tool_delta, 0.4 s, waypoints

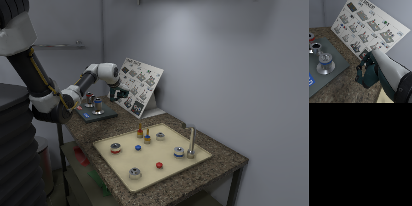R -175 396 1043, -15 98 16, 51 -7 86, 6, tips 18 31 107, 18 60 108, 7 44 67, -10 42 60, -22 40 54. Base. Camera 512, 2 36 93, 100 -5 0

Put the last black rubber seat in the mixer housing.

R500500500500500500497t500501499i501496498m500500500r500500499l500500500 B500500598
